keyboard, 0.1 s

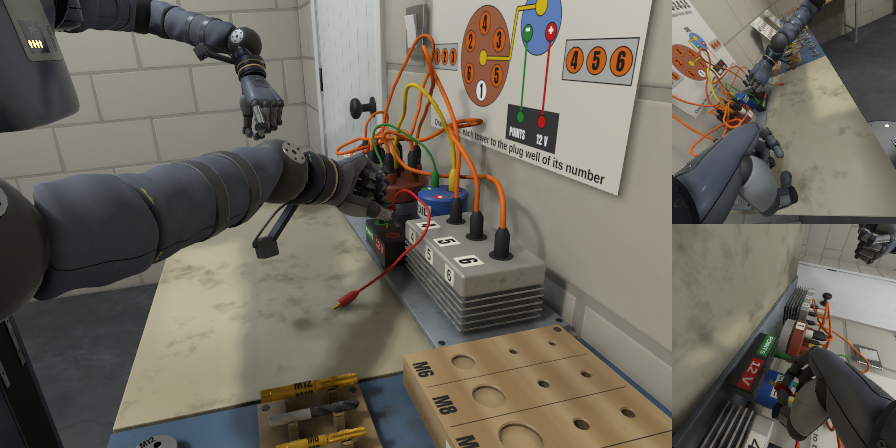R 75 236 621, 88 47 10, -11 0 99, 0, tips 19 35 106, 19 55 108, 7 46 62, -10 44 55, -22 43 51. L -184 179 945, -15 98 -10, -53 0 85, 11, tips 17 -29 106, 18 -65 107, 7 -44 74, -10 -40 66, -22 -39 59. Base. Camera 321, -2 37 93, 100 6 0

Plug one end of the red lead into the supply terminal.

R> d1 f2 k1 l2 x1
